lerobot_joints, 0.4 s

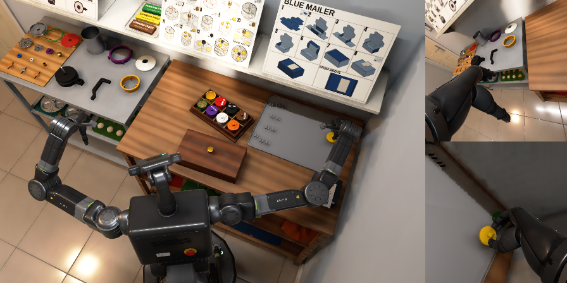R joints -25 90 54 54 92 -66 -18, 431 -767 53, 0 0 -100, 94 -35 0, 27, tips 15 26 124, 24 68 125, 6 68 126, -10 40 65, -21 39 59. L joints 98 58 -31 110 75 -115 38, 479 326 229, 0 0 -100, -100 0 0, 96, tips 15 12 123, 21 -106 124, 4 -106 125, -13 -107 122, -28 -104 102. Torso joints 129. Base. Camera -338 -150 1471, 49 -3 -87, -11 -99 -3
{"right_j1.pos": -25.2, "right_j2.pos": 89.6, "right_j3.pos": 53.7, "right_j4.pos": 54.4, "right_j5.pos": 92.4, "right_j6.pos": -65.7, "right_j7.pos": -17.7, "right_grip.pos": 28, "right_thumb_x.pos": 15.2, "right_thumb_y.pos": 25.8, "right_thumb_z.pos": 124.5, "right_index_x.pos": 23.6, "right_index_y.pos": 67.6, "right_index_z.pos": 125.3, "right_middle_x.pos": 6.1, "right_middle_y.pos": 68.3, "right_middle_z.pos": 125.7, "right_ring_x.pos": -10.0, "right_ring_y.pos": 39.7, "right_ring_z.pos": 65.4, "right_little_x.pos": -21.2, "right_little_y.pos": 39.2, "right_little_z.pos": 59.5, "left_j1.pos": 97.5, "left_j2.pos": 57.9, "left_j3.pos": -30.6, "left_j4.pos": 110.4, "left_j5.pos": 75.1, "left_j6.pos": -115.4, "left_j7.pos": 37.5, "left_grip.pos": 100, "left_thumb_x.pos": 15.0, "left_thumb_y.pos": 12.0, "left_thumb_z.pos": 123.1, "left_index_x.pos": 21.1, "left_index_y.pos": -105.7, "left_index_z.pos": 124.2, "left_middle_x.pos": 4.0, "left_middle_y.pos": -106.2, "left_middle_z.pos": 125.3, "left_ring_x.pos": -12.6, "left_ring_y.pos": -106.9, "left_ring_z.pos": 121.5, "left_little_x.pos": -28.1, "left_little_y.pos": -104.4, "left_little_z.pos": 102.2, "t1.pos": 128.9, "forward.pos": 0.0, "left.pos": 0.0, "turn_left.pos": 0.0}

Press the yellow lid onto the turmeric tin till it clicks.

{"right_j1.pos": -25.2, "right_j2.pos": 89.4, "right_j3.pos": 53.6, "right_j4.pos": 54.3, "right_j5.pos": 92.3, "right_j6.pos": -65.4, "right_j7.pos": -18.0, "right_grip.pos": 28, "right_thumb_x.pos": 14.4, "right_thumb_y.pos": 25.9, "right_thumb_z.pos": 124.5, "right_index_x.pos": 24.1, "right_index_y.pos": 67.5, "right_index_z.pos": 125.3, "right_middle_x.pos": 6.1, "right_middle_y.pos": 68.8, "right_middle_z.pos": 125.8, "right_ring_x.pos": -10.1, "right_ring_y.pos": 39.7, "right_ring_z.pos": 65.0, "right_little_x.pos": -21.6, "right_little_y.pos": 39.4, "right_little_z.pos": 59.3, "left_j1.pos": 97.6, "left_j2.pos": 57.9, "left_j3.pos": -30.6, "left_j4.pos": 110.4, "left_j5.pos": 75.1, "left_j6.pos": -115.4, "left_j7.pos": 37.5, "left_grip.pos": 100, "left_thumb_x.pos": 15.0, "left_thumb_y.pos": 12.0, "left_thumb_z.pos": 123.1, "left_index_x.pos": 21.1, "left_index_y.pos": -105.7, "left_index_z.pos": 124.2, "left_middle_x.pos": 4.0, "left_middle_y.pos": -106.2, "left_middle_z.pos": 125.3, "left_ring_x.pos": -12.6, "left_ring_y.pos": -106.9, "left_ring_z.pos": 121.5, "left_little_x.pos": -28.1, "left_little_y.pos": -104.4, "left_little_z.pos": 102.2, "t1.pos": 128.9, "forward.pos": 0.0, "left.pos": 0.0, "turn_left.pos": 0.0}
